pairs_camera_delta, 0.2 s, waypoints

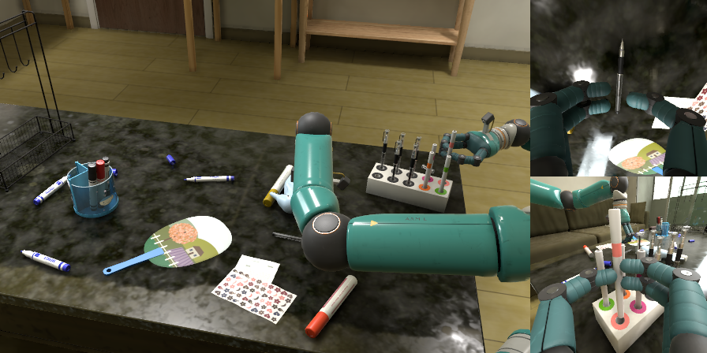R 445 -52 1299, -89 26 -38, -46 -51 73, 3, tips 0 -10 129, 12 9 130, -12 9 130. L 96 98 1201, -1 82 57, -29 55 -78, 17, tips 0 18 130, 12 -17 131, -12 -17 131. Base. Camera 1277, 0 -82 -57

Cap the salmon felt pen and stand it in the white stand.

R: position x=+2 y=+7 z=+5 rotation rx=+0.3 ry=+0.0 rz=-0.3 grip=-3 thumb thumb_x=+0 thumb_y=+14 thumb_z=-9 index index_x=+0 index_y=-13 index_z=-8 middle middle_x=+0 middle_y=-13 middle_z=-8 | L: position x=+0 y=-1 z=-1 grip=-1 thumb thumb_x=+0 thumb_y=+0 thumb_z=-1 index index_x=+0 index_y=+0 index_z=+0 middle middle_x=+0 middle_y=-1 middle_z=+0 | base forward=+0 left=+1 turn_left=+0.0
